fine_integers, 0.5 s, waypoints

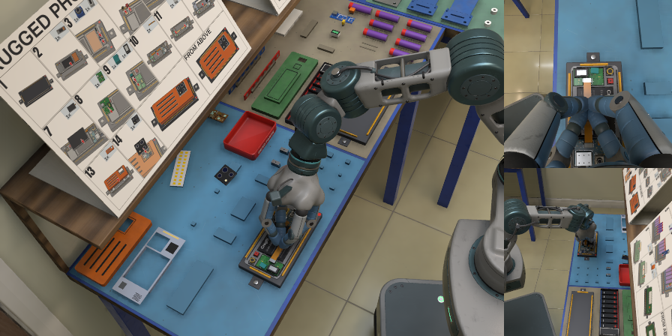R 506 -5 48, 22 45 -87, 37 -86 -35, 2, tips 0 -9 158, 11 0 158, 0 11 158, -12 0 159. Base. Camera 434 551 1061, 12 -58 -81, -99 -10 -8
50610,-486,4800,-26485,-4405,-4189,184,0,-935,15808,1081,0,15779,0,1148,15821,-1167,0,15853,0,0,0

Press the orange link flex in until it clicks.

50592,-488,4430,-26424,-4647,-4146,0,0,-117,15365,77,0,15203,0,12,15201,45,0,15241,0,0,0
